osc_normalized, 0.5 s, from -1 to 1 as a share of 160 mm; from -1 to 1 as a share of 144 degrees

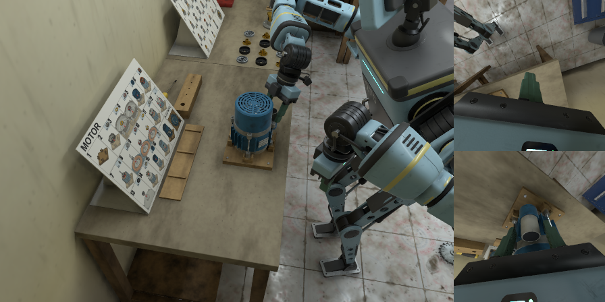R 446 -39 127, 30 17 -94, -49 87 1, 56. L 393 349 231, 0 0 -100, 77 64 0, 0. Base. Camera 685 843 927, -7 -67 -74, -100 9 1

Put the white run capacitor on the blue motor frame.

[-0.039, -0.045, 0.301, -0.012, 0.020, -0.003, -0.01, 0.000, 0.000, 0.000, 0.000, 0.000, 0.000, 1.00, 0.000, 0.000, 0.000]
